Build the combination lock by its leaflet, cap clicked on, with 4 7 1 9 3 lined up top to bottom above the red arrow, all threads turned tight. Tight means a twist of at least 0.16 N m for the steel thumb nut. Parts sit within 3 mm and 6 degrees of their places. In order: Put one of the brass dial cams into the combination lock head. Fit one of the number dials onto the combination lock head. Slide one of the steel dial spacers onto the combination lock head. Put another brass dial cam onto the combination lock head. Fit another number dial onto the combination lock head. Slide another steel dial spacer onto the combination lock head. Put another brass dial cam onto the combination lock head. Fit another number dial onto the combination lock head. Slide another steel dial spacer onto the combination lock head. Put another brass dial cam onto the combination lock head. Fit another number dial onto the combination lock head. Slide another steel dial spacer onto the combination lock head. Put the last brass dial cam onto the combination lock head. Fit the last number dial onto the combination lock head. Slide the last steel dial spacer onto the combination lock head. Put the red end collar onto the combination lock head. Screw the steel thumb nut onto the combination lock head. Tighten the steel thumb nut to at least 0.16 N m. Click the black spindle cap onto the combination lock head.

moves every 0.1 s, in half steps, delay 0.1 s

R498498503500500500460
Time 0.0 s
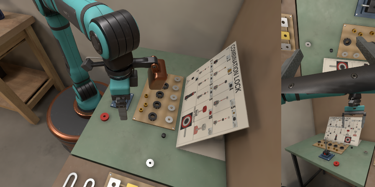C551 R486605326500600500494500600110

R502498508500500500460
R507496519500498500460
R516502541500494504460
R527512565498486511471
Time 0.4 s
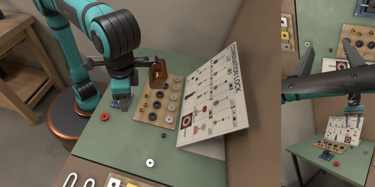C551 R487605327500600500494500600048

R537534586498476518500
R542556597498468522500
R542580594495464526500
R537598586494462527500
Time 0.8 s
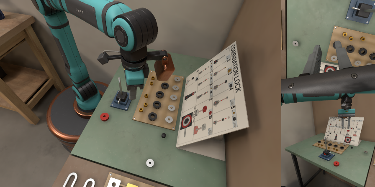C551 R493611340491600498482500598029

R532610573493462526500
R525620561491462525500
R519628548491460525500
R514632538489460524500
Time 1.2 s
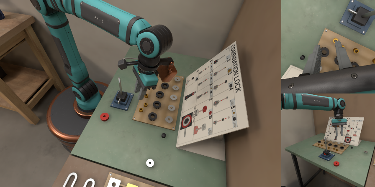C551 R498629351477597490462500592029

R510630525488462523500
R505624518487466520500
R502604511490474515500
R500578507493482510500
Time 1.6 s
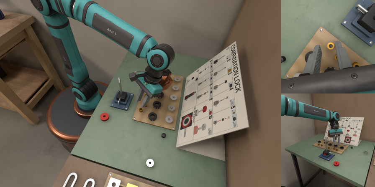C551 R499649355468592478444500583029

R500548504
hold
hold
hold
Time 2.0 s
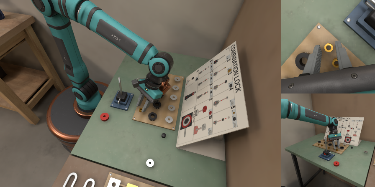C551 R500658355466591475439500580029

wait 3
R496496502
hold
hold
R496496502
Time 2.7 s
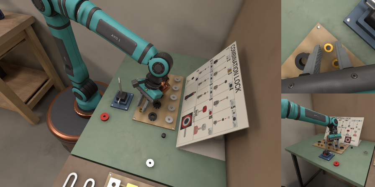C551 R500658355466591475439500580029

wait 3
R499500502
R499512502
R502526501
R502524501
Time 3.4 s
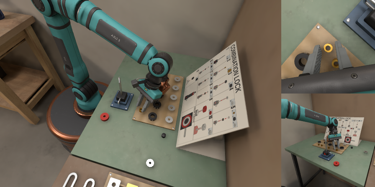C551 R499659355466591475439500580029

R500516500
hold
hold
R499498502
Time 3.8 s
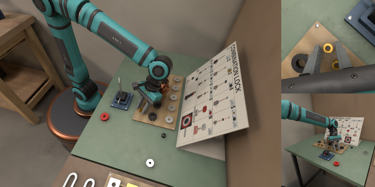C551 R500662355466591475439500580029

R499498502500500500484
hold
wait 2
R499490502
R499478502500500500493
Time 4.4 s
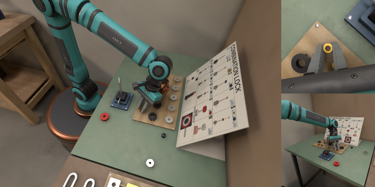C551 R500662355466591475439500580018

R498454503498498499504
R495424504500492500500
R490396508500484500500
R482374512500476500500
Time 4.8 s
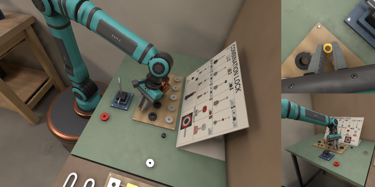C551 R500657355467591474438500579018

R473364520500470500500
R460362529500466500500
R446370539500464500500
R431382548500464500500
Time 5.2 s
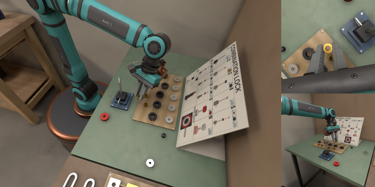C551 R497637358471591470428500569018

R421404556497466501500
R412432562499470502500
R418462557500476500500
R435488546
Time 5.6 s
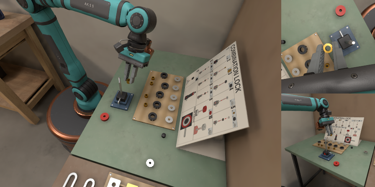C551 R486621366477591464416500554018

R456502531500492500500
hold
hold
hold
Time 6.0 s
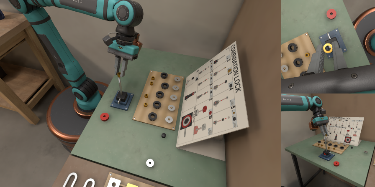C551 R477620372480591463412500548018

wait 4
R497498498
hold
hold
R497498501
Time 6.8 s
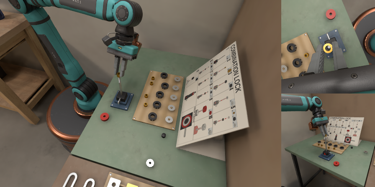C551 R477620372480591463412500548018

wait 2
R497506501
R497514501
R497522501
R497530501
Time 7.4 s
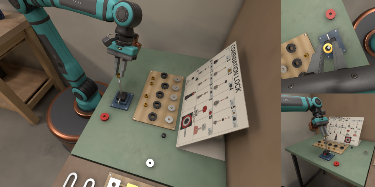C551 R477621372479591463412500548018

R497544501
R497560501
R497584501
R500600500
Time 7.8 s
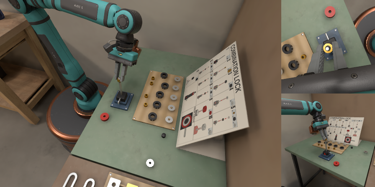C551 R476628372479591463412500548018

R499608502
R497604501
R496584502
R497560501
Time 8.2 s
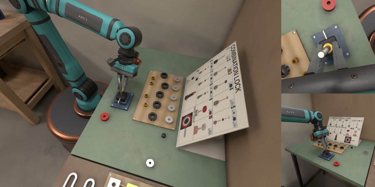C551 R477645372479590463412500548018

R497532501
R497514501
hold
hold
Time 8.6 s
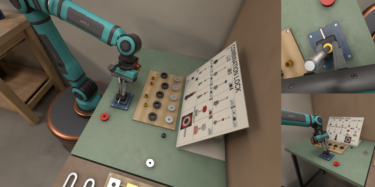C551 R476651372480591463412500548018

hold
R499498502500500500511
hold
hold
R498498499
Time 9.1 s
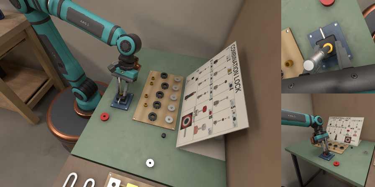C551 R477651372480591463412500548029

R498492499500500500521
R498482499
R497460501500498500500
R497432501500496500500
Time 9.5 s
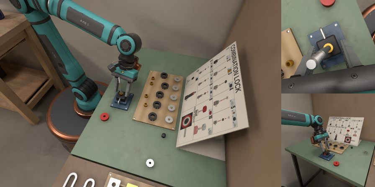C551 R477650372479591463412500548050

R497402501500488500500
R497380501500478500500
R503372499500468500500
R507378497500466500500
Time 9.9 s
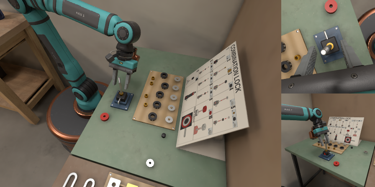C551 R476635372482591462409500541050

R526398493500466500500
R555426488500466500500
R587462480500464500500
R612500475500462500500
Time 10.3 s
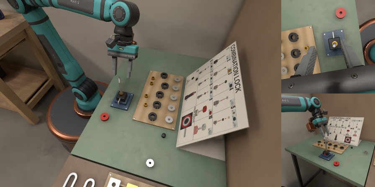C551 R481620371490591459403500524050

R623532472500458500500
R622556474498458499500
R613574476498456499500
R605588477499456497500
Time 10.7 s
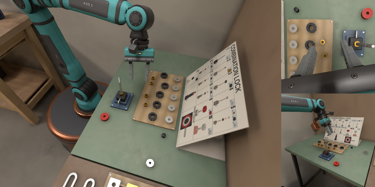C551 R500624367498591458400499502050

R591602480501456498500
R579614484501456498500
R561618487501460498500
R543616492498466499500
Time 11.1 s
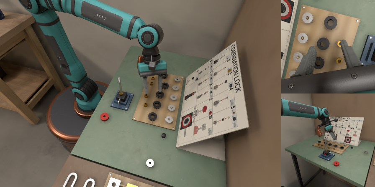C551 R515640363508591459402499479050

R525600495499476497500
R513576499499484497500
R504548500
R499524502500496500500
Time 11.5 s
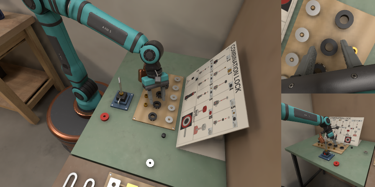C551 R520656362514591460406500466050

hold
hold
hold
hold
R499512502
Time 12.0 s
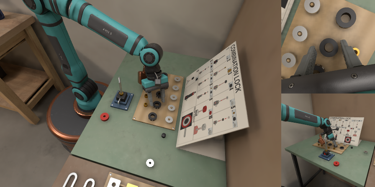C551 R520658362515591460406500465050

R497524501
R497526501
hold
hold
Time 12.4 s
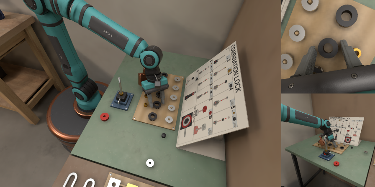C551 R520661362514591460406500465050

hold
R499498502500500500483
hold
hold
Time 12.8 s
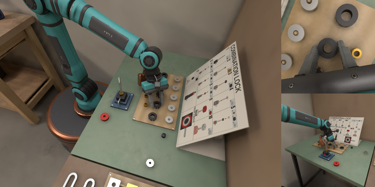C551 R520662362515591460406500465038

hold
R497496501
R497486501500500500492
R497470501
R496440502500506500500
R492412502500514500500
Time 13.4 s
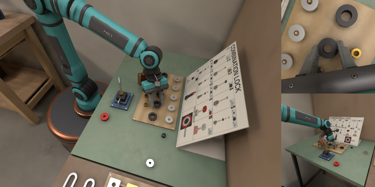C551 R520660362514591461406499465037

R480386506500526500500
R464372508500534500500
R446368513500542500500
R428372515500544500500
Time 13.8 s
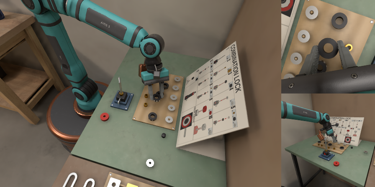C551 R517645363510591459403500475037

R409384520498546499500
R395398523500546500500
R378418526500548500500
R370436528499546502500
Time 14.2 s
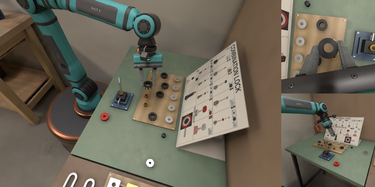C551 R505627365501591458400500498037

R367460528499542502500
R376480527499538502500
R400498521
R430506516502516501500
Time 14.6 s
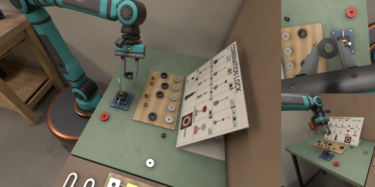C551 R486619370491591459402501522037

R459506509
R481504504500504500500
R492500502
hold
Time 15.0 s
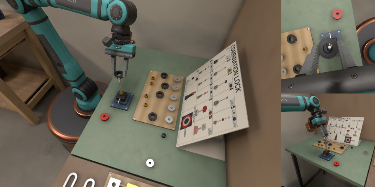C551 R477620372488591460404500528037

hold
R497508501
R497522501
R497546501
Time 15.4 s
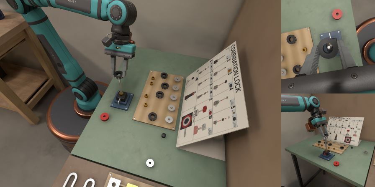C551 R477620372488591460404500529037

R497572501
R498596499
R497612501
R497608501
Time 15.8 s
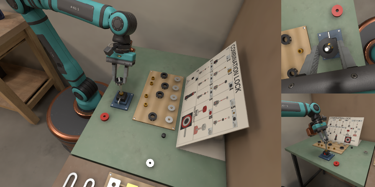C551 R477632372488591459404500529037

R497596501
R497572501
R497550501
R499528502
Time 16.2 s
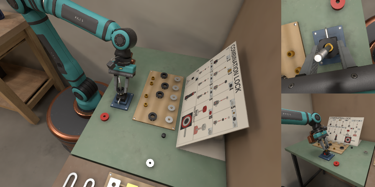C551 R477647372488591459404500529037

hold
hold
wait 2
R497504501
R497512501
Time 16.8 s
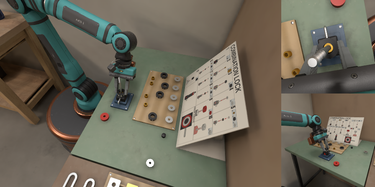C551 R477649372488591460404500529037

hold
R498506499500500500513
hold
hold
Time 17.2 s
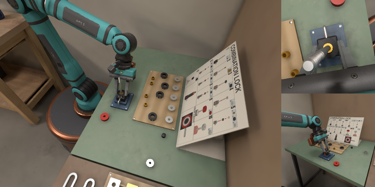C551 R477651372488591460404500529048

hold
R497496501
R497486501
R497470501500500500494
R497440501500498500500
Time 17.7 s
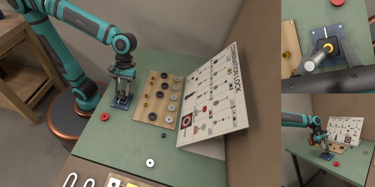C551 R477650372488591460404500529050

R497410501500496500500
R497384501500492500500
R500368500500490500500
R509372497500488500500
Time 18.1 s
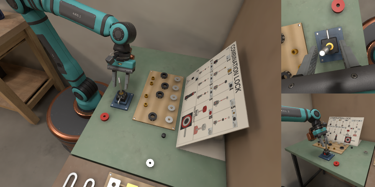C551 R477637372489591459403500526044

R523386494500486500500
R556412484500484500500
R589436477500484500500
R619466467499484502500
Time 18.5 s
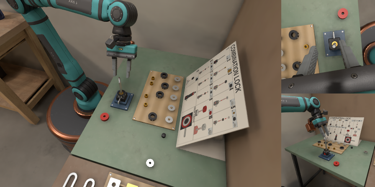C551 R481620371492591459402500519044

R634490465499482502500
R638512463500482500500
R637528465500482500500
R633546464499482497500
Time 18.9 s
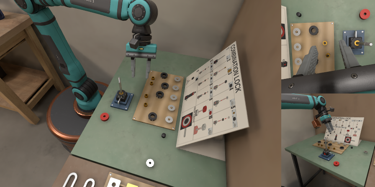C551 R502618365495591458400499509044

R629560467498482499500
R619578470498480499500
R610590474500480500500
R593606477501480498500
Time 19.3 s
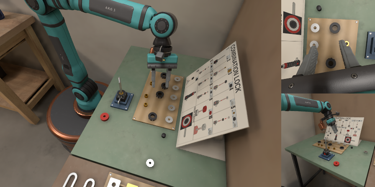C551 R522628360499591458400499500044

R577616481501482498500
R556620486499484497500
R536616492499488497500
R521594497
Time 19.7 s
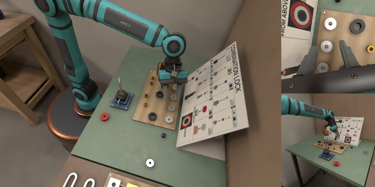C551 R534646357504591458400499490044

R507568500500494500500
R502538501
R499518502500498500500
hold
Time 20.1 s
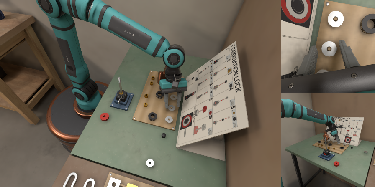C551 R536657356505591458401499487044

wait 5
R499496502
hold
hold
R498510503
R498522503
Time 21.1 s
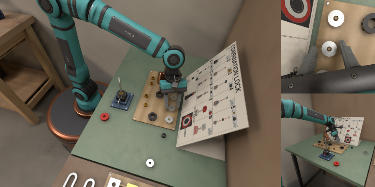C551 R536657357505591458401500487044

R498524503
hold
hold
hold
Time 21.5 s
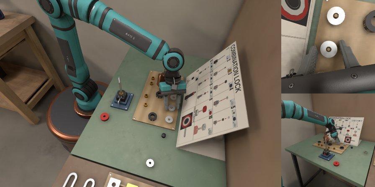C551 R536661357505591458401500487044

R499498502500500500484
hold
hold
hold
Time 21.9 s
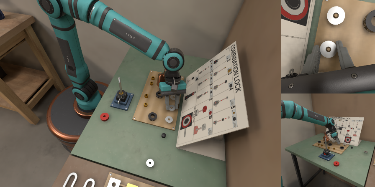C551 R537661357505591458401500487033

R497494501
R497484501500500500493
R497468501
R493438503500500500504
R485410505
R467386510
